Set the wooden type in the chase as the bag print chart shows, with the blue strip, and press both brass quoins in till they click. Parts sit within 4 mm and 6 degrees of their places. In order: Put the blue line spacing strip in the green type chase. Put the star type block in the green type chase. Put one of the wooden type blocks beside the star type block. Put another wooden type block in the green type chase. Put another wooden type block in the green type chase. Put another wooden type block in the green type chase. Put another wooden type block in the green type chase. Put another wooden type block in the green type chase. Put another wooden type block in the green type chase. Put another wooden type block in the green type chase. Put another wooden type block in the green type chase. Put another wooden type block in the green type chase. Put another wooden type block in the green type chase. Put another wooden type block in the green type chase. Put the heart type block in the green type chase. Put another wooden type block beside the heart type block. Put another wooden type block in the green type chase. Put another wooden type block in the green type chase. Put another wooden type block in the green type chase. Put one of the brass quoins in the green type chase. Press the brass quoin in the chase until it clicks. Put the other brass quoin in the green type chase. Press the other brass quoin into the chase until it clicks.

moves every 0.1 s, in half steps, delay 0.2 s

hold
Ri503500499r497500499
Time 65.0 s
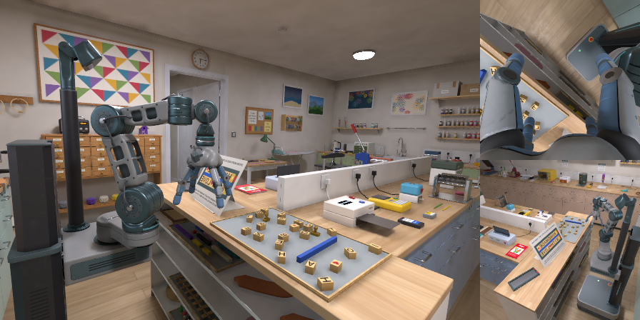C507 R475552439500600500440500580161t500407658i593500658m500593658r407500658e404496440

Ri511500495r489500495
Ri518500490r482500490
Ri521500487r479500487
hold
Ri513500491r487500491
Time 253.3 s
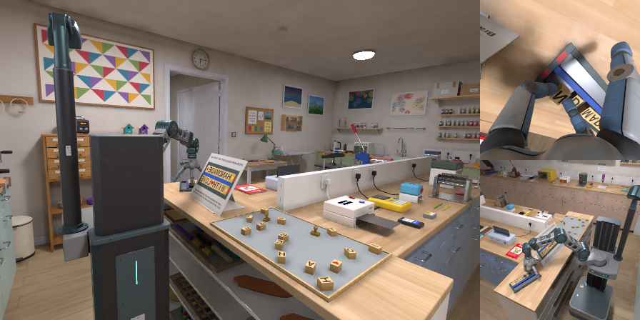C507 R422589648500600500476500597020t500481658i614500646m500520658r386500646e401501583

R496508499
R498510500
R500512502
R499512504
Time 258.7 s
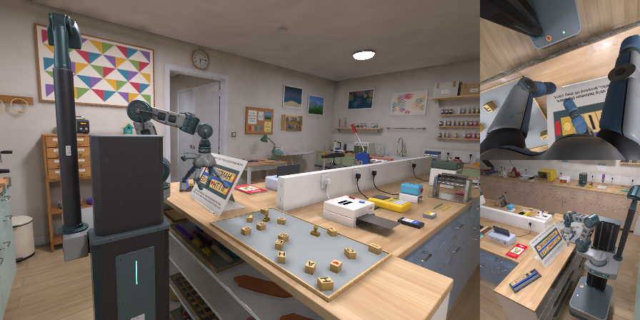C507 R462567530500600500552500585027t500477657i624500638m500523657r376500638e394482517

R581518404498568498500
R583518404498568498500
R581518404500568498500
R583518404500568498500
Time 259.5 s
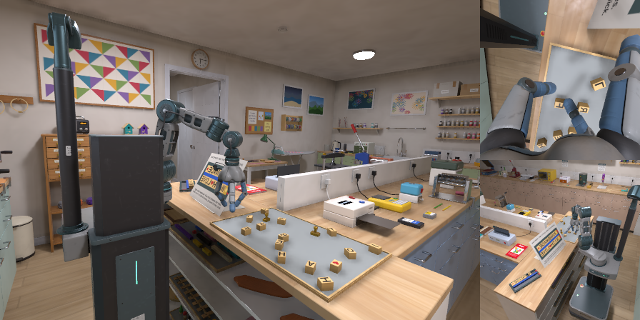C507 R496575489499600501600501503027t500477657i624500638m500523657r376500638e431483506

R562514431499550496500
R548510446499538496500
R532506465500526498500
R520504480500516498500
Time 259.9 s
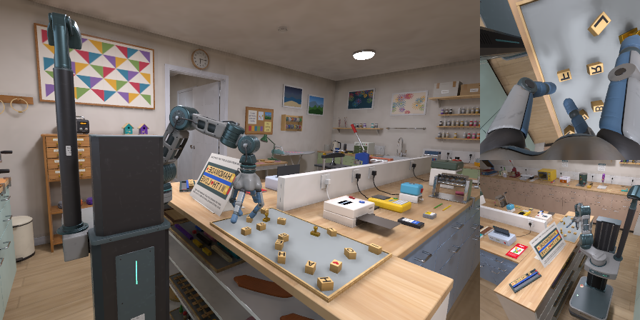C507 R511578471499600500592501460027t500477657i624500638m500523657r376500638e447490495

R510502490
R504500497
hold
hold
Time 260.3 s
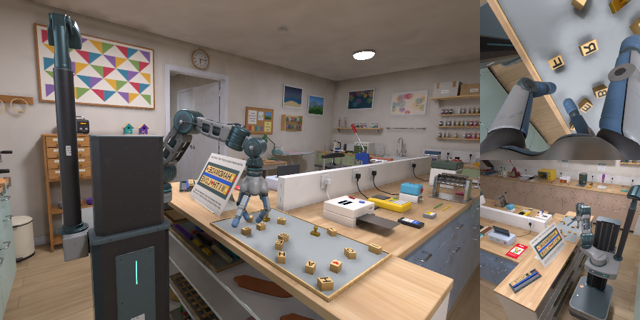C507 R515579465500600500585500448027t500477657i624500638m500523657r376500638e451493491

hold
B499500500
B493500500
B482500500
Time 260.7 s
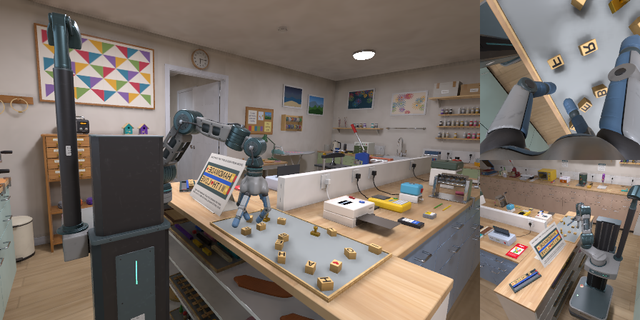C507 R516579466500600500586500448027t500477657i624500638m500523657r376500638e451493491

B470500499
B458500499
B449500499
B443500499
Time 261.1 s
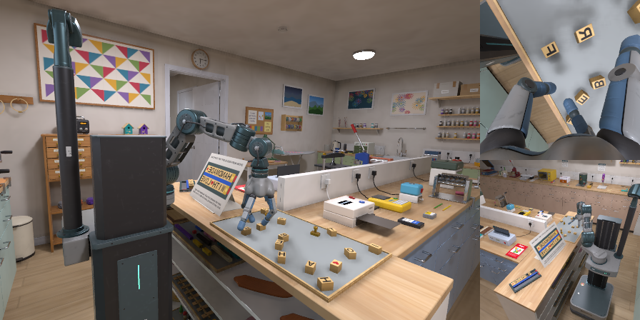C507 R521579458501600500586500448027t500477657i624500638m500523657r376500638e456493485

B439500499
B438500499
B440500499
B445500499
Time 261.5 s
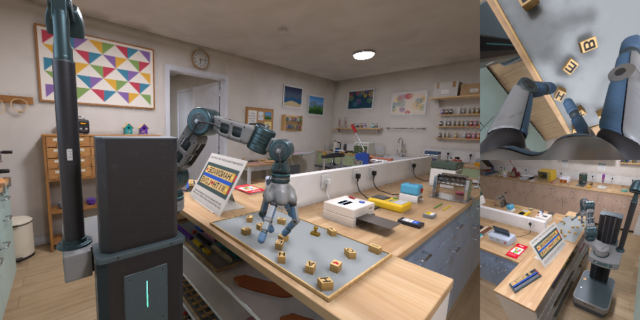C507 R537579437501600500585500448027t500477657i624500638m500523657r376500638e470493465

B453500499
B463500499
B474500500
B486500500
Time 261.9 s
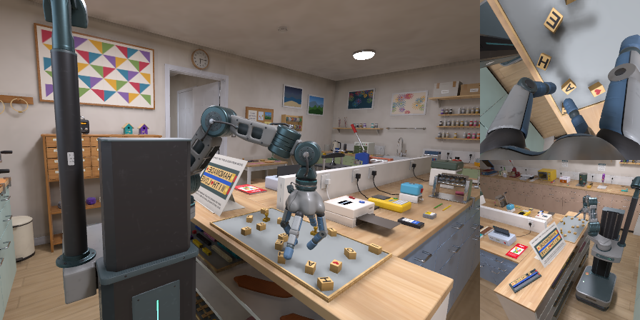C507 R551579418500600500585500448027t500477657i624500638m500523657r376500638e485493446

hold
hold
hold
hold
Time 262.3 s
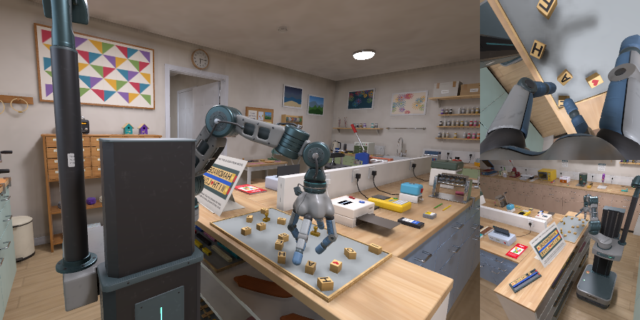C507 R554579414500600500585500448027t500477657i624500638m500523657r376500638e489493439

hold
hold
hold
hold
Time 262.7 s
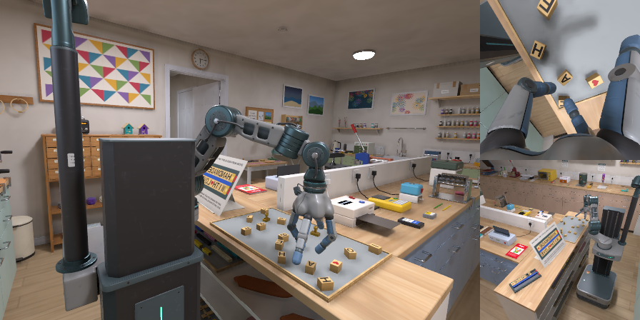C507 R554579414500600500585500448027t500477657i624500638m500523657r376500638e489493440

R504512507
R509526513500498500500
R511540516
R511546514500498500500
R506546511
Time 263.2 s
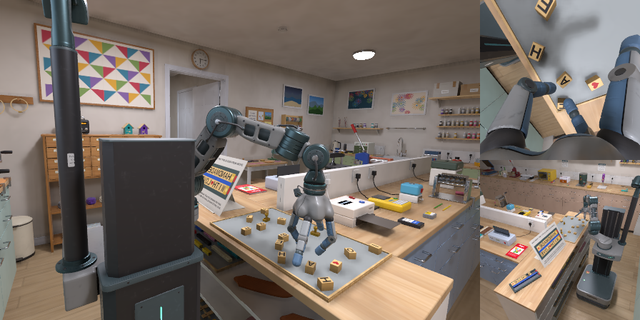C507 R555582415500600500586500448027t500477657i624500638m500523657r376500638e490494440

R503542505
R500530502
R500520500
R500510500
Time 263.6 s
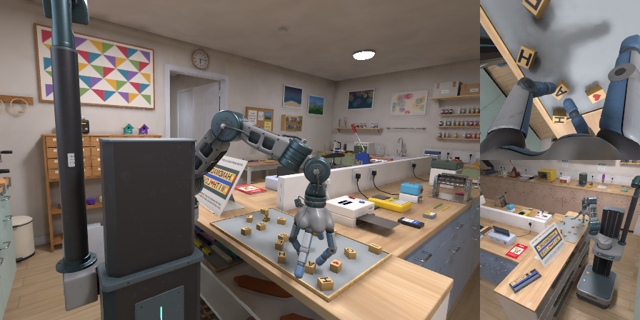C507 R556591417500600500586500449027t500477657i624500638m500523657r376500638e494497440

R500506500
hold
hold
Rt500505500m500496500
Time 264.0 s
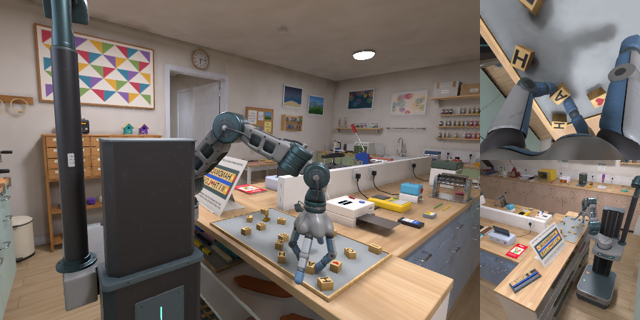C507 R556594417500600500586500449027t500477657i624500638m500523657r376500638e495498440

hold
Rt500505500m500496500
Rt500501499m500499499
Rt500502498i498500502m500496498r502500502
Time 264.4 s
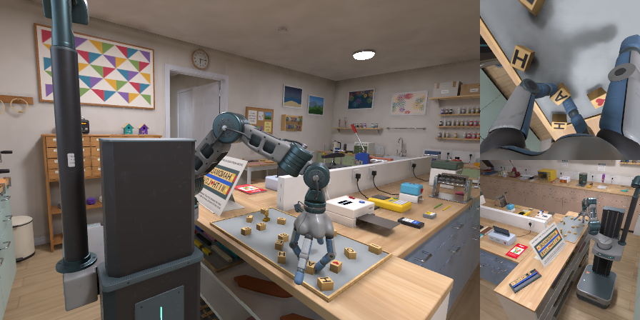C507 R556594417500600500586500449022t500480658i624500638m500521658r376500638e495498440

Ri497500503r503500503
Rt500503499i496500504m500495498r504500504
Ri496500503r504500503
hold
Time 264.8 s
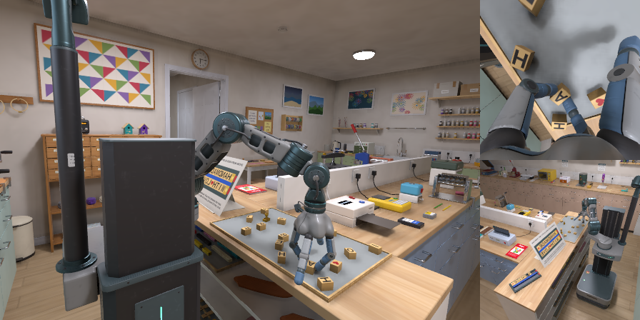C507 R556594417500600500586500449021t500481657i622500640m500521657r378500640e495498440

hold
R500484500i495500504r505500504
R500466500
R498444502500498500500
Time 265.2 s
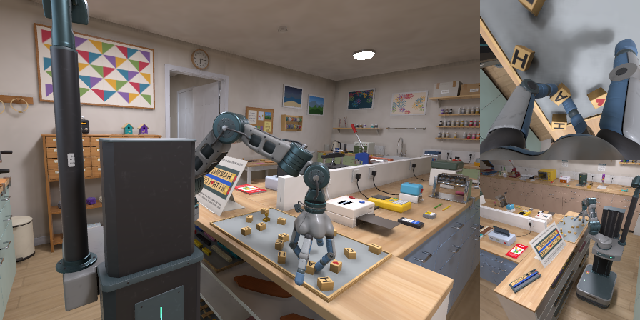C507 R556594417500600500586500449021t500481657i619500643m500520657r382500643e495498440

R493434507500496502500
R482444520500486502500
R467460537500474500500
R447470560500458500500
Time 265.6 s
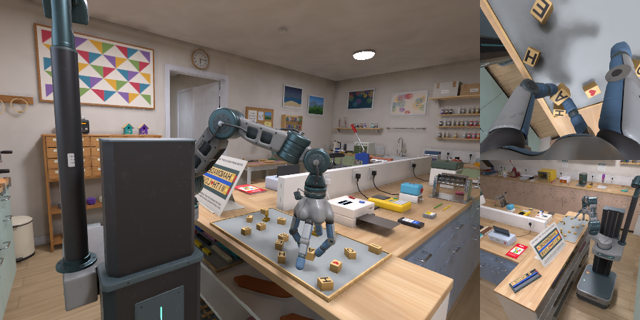C507 R555583419500600500587500451021t500481657i614500646m500520657r386500646e492495441

R430474577500446500500
R420478589498438502500
R414478592498434502500
R413480595500434502500
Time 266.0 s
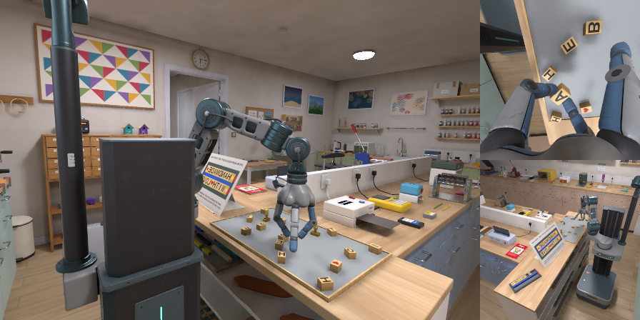C507 R543576432501600500598499482021t500481657i614500646m500520657r386500646e480488450

R413480595500434502500e406478541
R413482595500434502500
R413482595500432502500
R413482597500432502500
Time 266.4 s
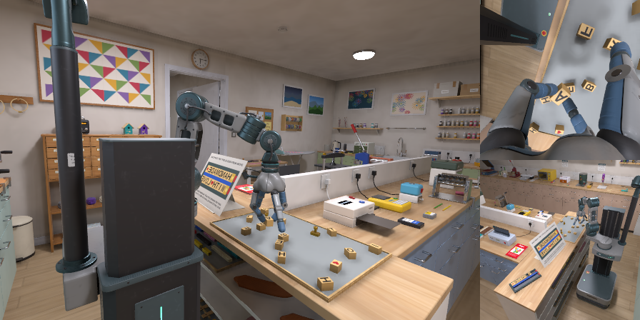C507 R525572452501600500595499530021t500481657i614500646m500520657r386500646e461481462

R413484597500432502500
R413484595501434504500
R413484595500434502500
R413484597500432502500
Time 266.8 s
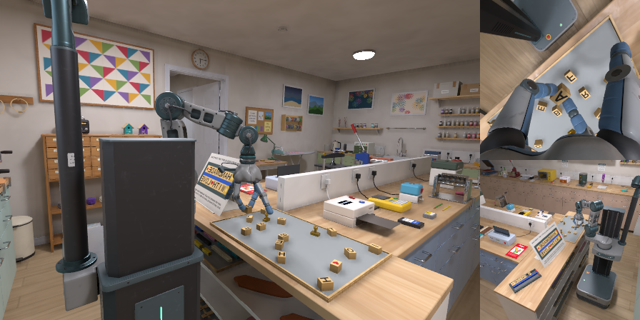C507 R507569472501600500570499572021t500481657i614500646m500520657r386500646e440481468

R413486595500432502500
R418486592500436502500
R423486587500440502500
R433488572500450502500
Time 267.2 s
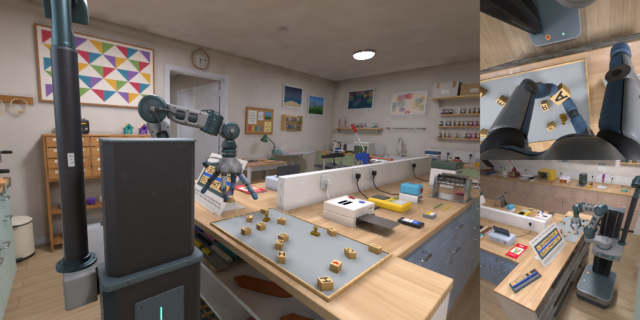C507 R489565492501600500528500596021t500481657i614500646m500520657r386500646e424484467

R448492557500460502500
R465494540500472502500
R480496524500482502500
R492498510
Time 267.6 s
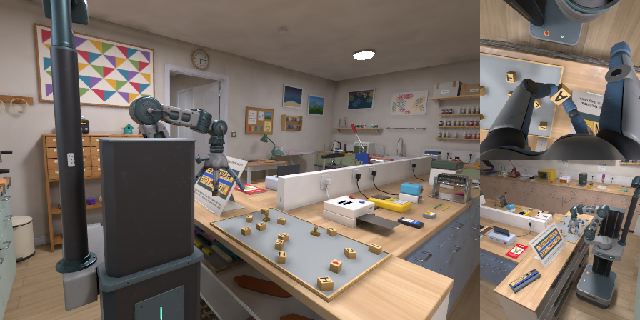C507 R476563506501600500494500600021t500481657i614500646m500520657r386500646e418485465

hold
hold
R500500500
hold
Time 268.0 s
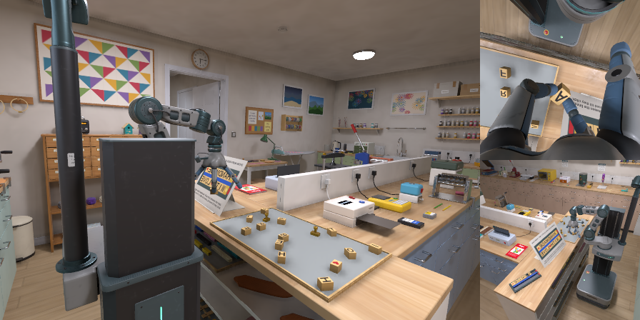C507 R475563508500600500489500599021t500481657i614500646m500520657r386500646e418485465

B503500500
B513500500
B528500501
B541500502
B550500502
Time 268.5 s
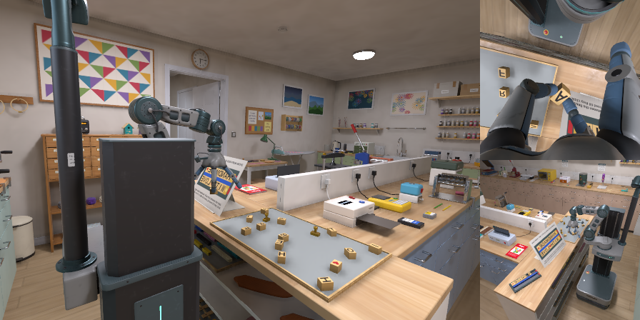C507 R474563509500600500489500599021t500481657i614500646m500520657r386500646e417485467

B556500502
B558500502
B556500502
B550500502
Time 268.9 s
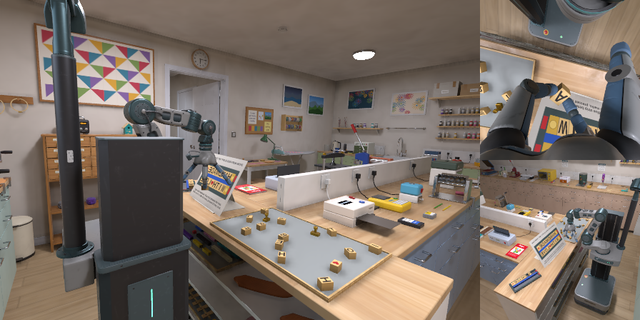C507 R460563527500600500489500599021t500481657i614500646m500520657r386500646e404485483

B541500501
B529500501
B514500500
hold
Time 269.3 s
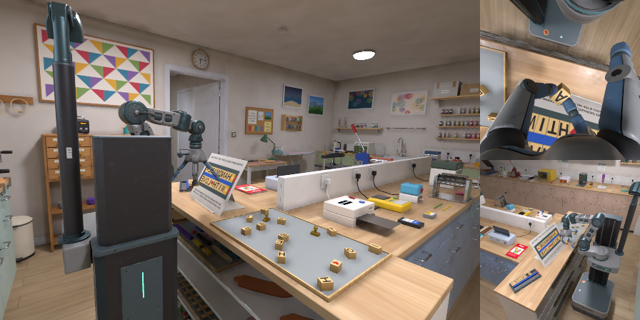C507 R446563545500600500488500599021t500481657i614500646m500520657r386500646e391485501

hold
hold
hold
hold
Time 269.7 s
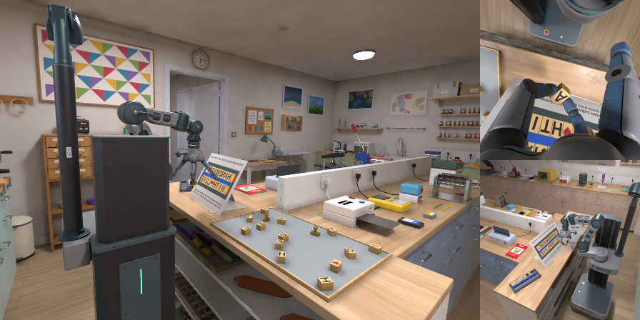C507 R444563548500600500488500599021t500481657i614500646m500520657r386500646e389485504

R494500509500492500500
R484500522500482500500
R470500543500466500500
R459500561500452500500
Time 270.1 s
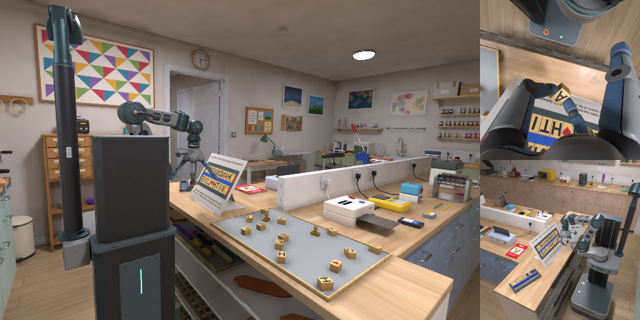C507 R444563548500600500486500599021t500481657i614500646m500520657r386500646e389485504

R450502577500440500500
R446504586502432500500
R445506593502430502500
R446508598500430502500
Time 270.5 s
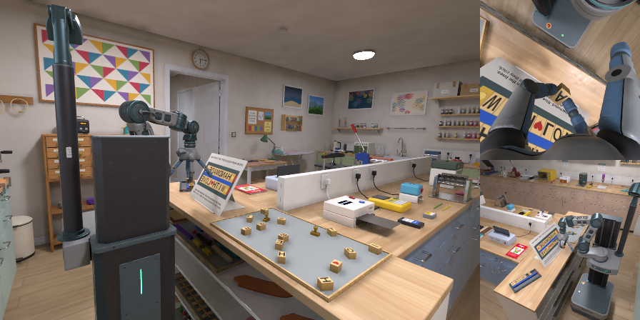C507 R436563560500600499455501589021t500481657i614500646m500520657r386500646e392484506

R450512606500434500500
R453516613502442500500
R461520612502464502500
R471526612502490502500
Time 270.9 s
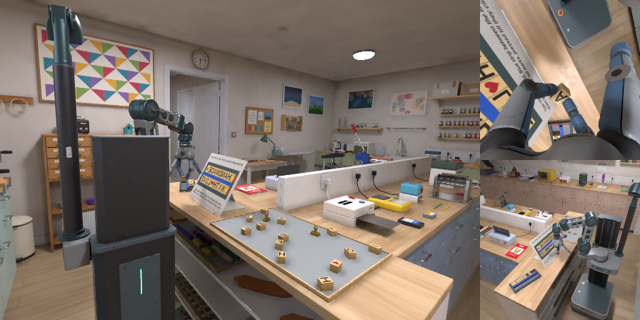C507 R425565581500600499417501556021t500481657i614500646m500520657r386500646e398481518

R484532613502520500500
R496538615504546499500
R505540609504564499500
R512540602502570500500
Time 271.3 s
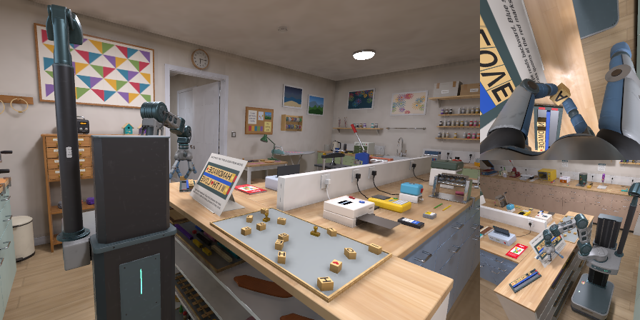C507 R418570605500600498412500547021t500481657i614500646m500520657r386500646e400482540

R515540595502570500500
R518540590502568500500
R520536578504558499500
R518530562504546499500
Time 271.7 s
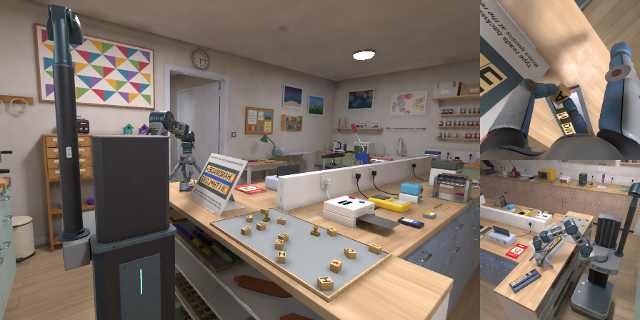C507 R419579627500600499442501582021t500481657i614500646m500520657r386500646e402491561

R514520542502532500500
R511512526502520500500
R509506513
hold
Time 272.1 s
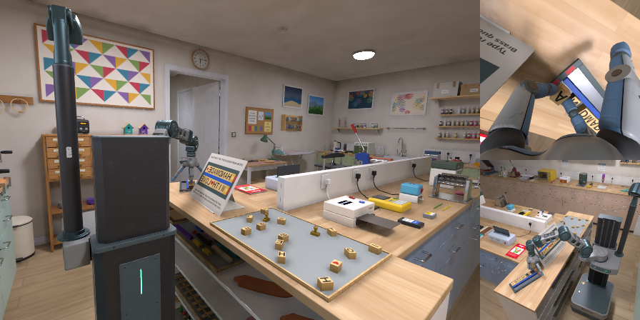C507 R422585640499600499473501596021t500481657i614500646m500520657r386500646e404502573

hold
hold
hold
hold
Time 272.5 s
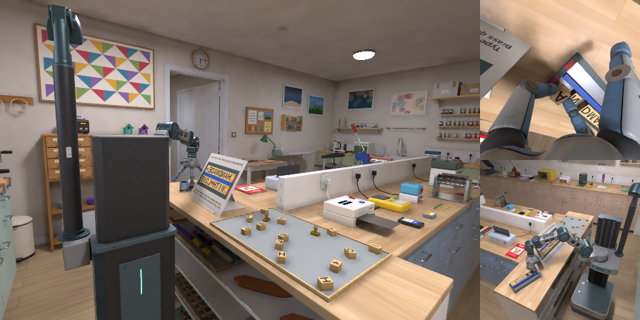C507 R423586642500600500476500597021t500481657i614500646m500520657r386500646e405503574

hold
R500510500
R498520502
R498524502
R498520500
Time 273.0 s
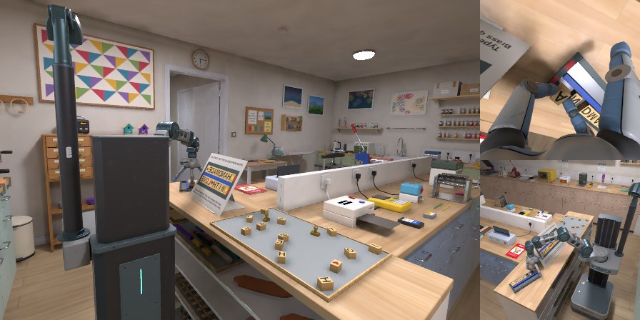C507 R423587642500600500476500597021t500481657i614500646m500520657r386500646e405503574

R496512499
R494506499
R496506499
R498510498
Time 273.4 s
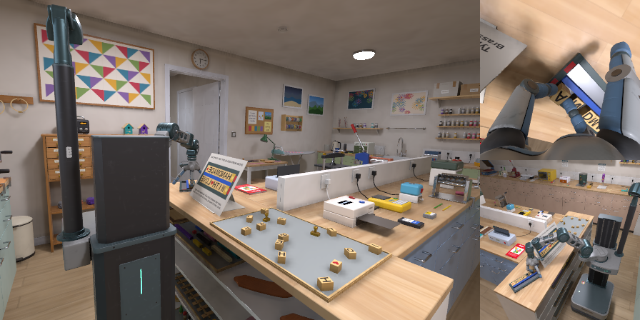C507 R423591642500600500476500597021t500481657i614500646m500520657r386500646e405504575

R500514502
R501514506
R498508513
R497504517
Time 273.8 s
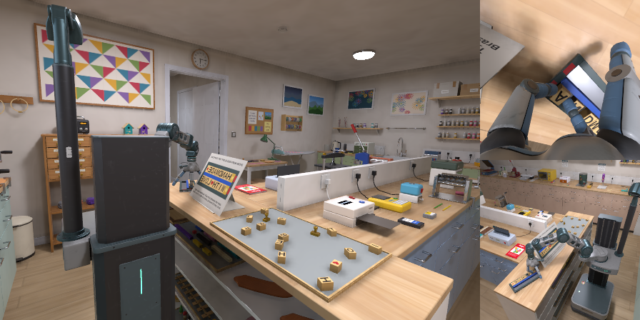C507 R422593642500600500476500597021t500481657i614500646m500520657r386500646e404505576

R496502519
R496504519
R496502513
R498500509
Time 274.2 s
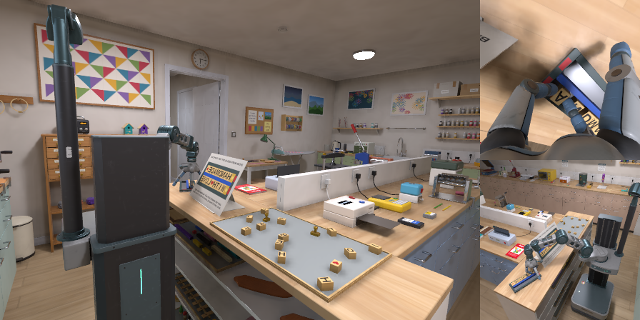C507 R422594646500600500476500597021t500481657i614500646m500520657r386500646e404508578

hold
R498500502
hold
hold
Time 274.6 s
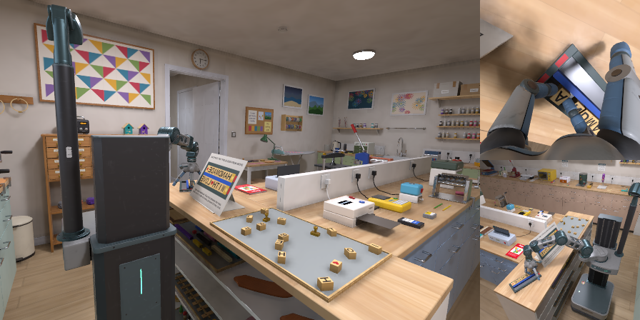C507 R421594647500600500476500597021t500481657i614500646m500520657r386500646e404510580

hold
Rt500501500m500497499
Rt500499500m500499500
Rt500498500m500502500
Rt500497500m500504500
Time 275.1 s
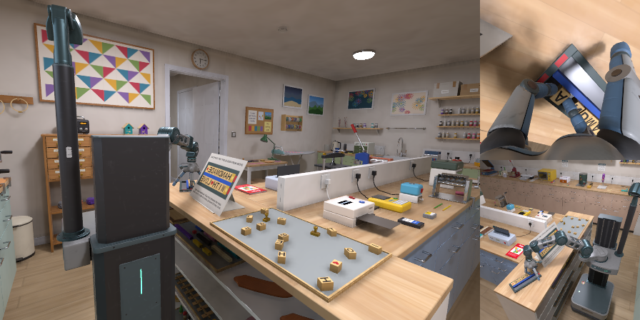C507 R421594647500600500476500597021t500480658i614500646m500520657r386500646e404510580

hold
hold
hold
hold
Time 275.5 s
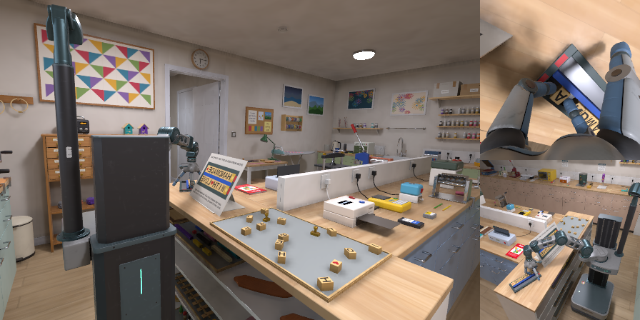C507 R421594647500600500476500597027t500477658i614500646m500523657r386500646e404510580

hold
hold
R500484500500500498500
R500468500
R499448496500498500500t500499500i504500497r496500497
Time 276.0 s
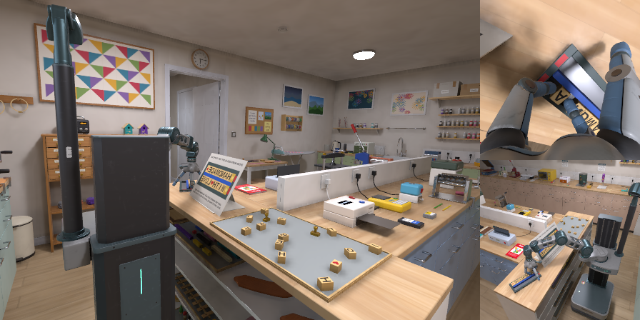C507 R421594647500600500476500597028t500477658i614500646m500524657r386500646e404510580

R498438488498494500500t500501500i510500492r490500492
R496440470498482500500m500499500
R490452449500468500500t500501500
R484456422500452500500
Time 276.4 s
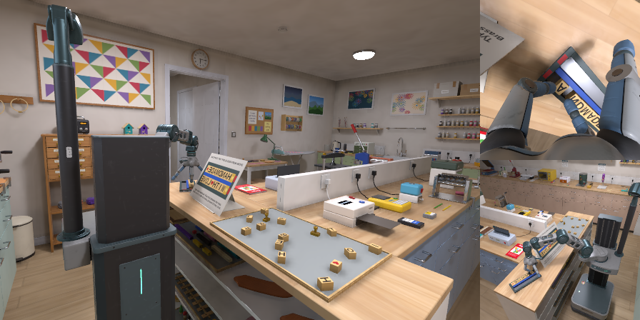C507 R421583646500600500473500596028t500477658i620500642m500524657r380500642e403507577

R482454402498440500500m500499500
R484452389498436500500
R487452382498438500500
R494454379498448500500
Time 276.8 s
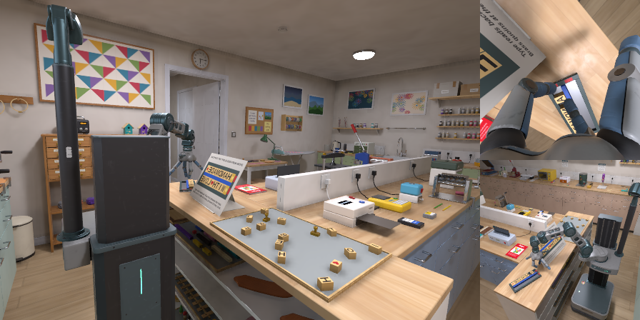C507 R418573628500600501440500580026t500478658i624500639m500523657r376500639e401493563

R502458379498460500500e497466384
R515464381496478501500
R527470380496498501500
R538478382496520501500
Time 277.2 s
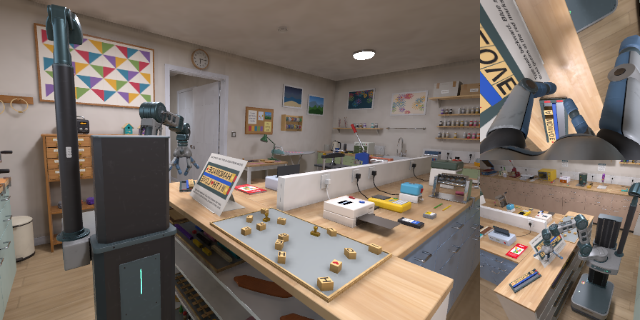C507 R417564603501600501416500555026t500478658i624500639m500523657r376500639e398482538

R550486384498538500500
R561492388496552501500
R566496391496560501500
R570498392498564500500
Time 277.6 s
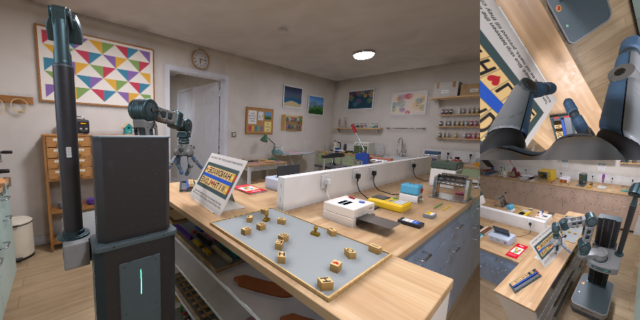C507 R426560579500600501427499568026t500478658i624500639m500523657r376500639e396481516

R575500393498564500500
R577504395498562500500
R578508399498558500500
R578508399498552500500
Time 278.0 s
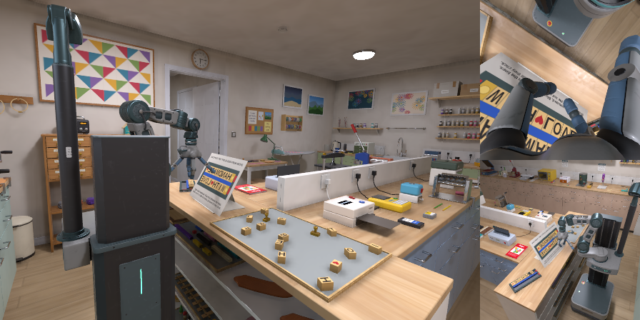C507 R441560556500600501463499593026t500478658i624500639m500523657r376500639e391484505

R580508399498546498500
R580512400498534498500
R578514401498524500500
R580516400498514500500
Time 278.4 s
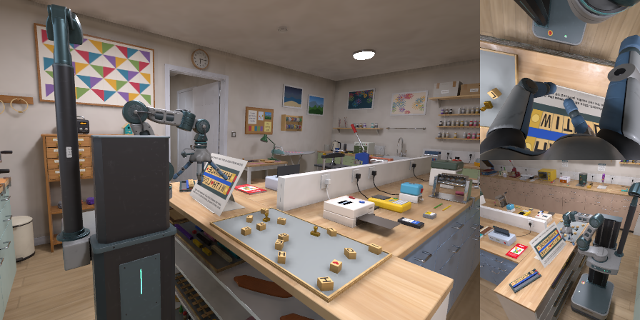C507 R457562535500600501498499600026t500478658i624500639m500523657r376500639e392485504

R580516400498508498500
R580518400498502498500
R581518402500496498500
R582520402500494498500
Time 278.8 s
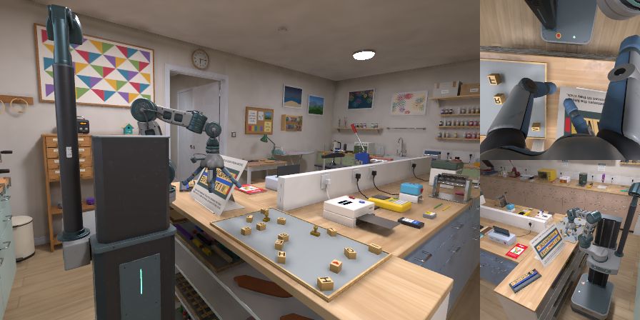C507 R473566514499600500507500600026t500478658i624500639m500523657r376500639e403483503

R582520402500492498500
R582520402498488498500
R582522402498488498500
R582522402499488496500
